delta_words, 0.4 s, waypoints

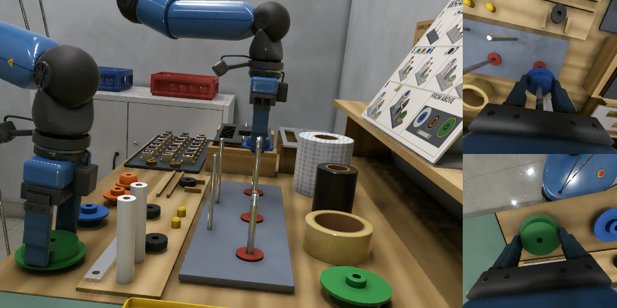R -220 274 545, -10 99 0, 7 0 100, 74. L 68 174 855, 0 100 0, 7 0 100, 48. Base. Camera 303, 2 24 97, 100 -8 0

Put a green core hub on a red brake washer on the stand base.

R right 0 close 10 L down 11 tipaway 0 close 10 B500500500
